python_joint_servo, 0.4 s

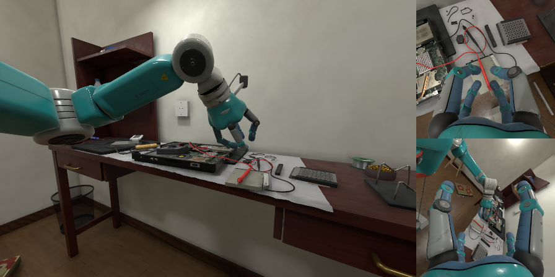R joints 62 42 -5 102 122 -80 61, 440 -117 1051, -16 96 -21, 99 16 -2, 126, tips 0 -73 123, 72 0 123, 0 72 123, -72 0 123. L joints 63 50 -40 120 -131 85 2, 543 153 830, 62 -24 -75, 22 -86 46, 28, tips 0 20 123, 20 0 123, 0 -21 123, -20 0 123. Torso joints 252. Camera 162 44 897, 87 46 -16, 47 -88 0
right.servo_j([1.089, 0.727, -0.081, 1.773, 2.124, -1.397, 1.056])
right.gripper.move(0.126)
right.move_thumb(0.000, -0.073, 0.123)
right.move_index(0.072, 0.000, 0.123)
right.move_middle(0.000, 0.072, 0.123)
right.move_ring(-0.072, 0.000, 0.123)
left.servo_j([1.101, 0.869, -0.691, 2.095, -2.284, 1.483, 0.037])
left.gripper.move(0.028)
left.move_thumb(0.000, 0.020, 0.123)
left.move_index(0.020, 0.000, 0.123)
left.move_middle(0.000, -0.021, 0.123)
left.move_ring(-0.020, 0.000, 0.123)
torso.move(0.252)

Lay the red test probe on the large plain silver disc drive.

left.servo_j([1.124, 0.909, -0.645, 2.166, -2.215, 1.545, 0.067])
left.move_thumb(0.000, 0.021, 0.124)
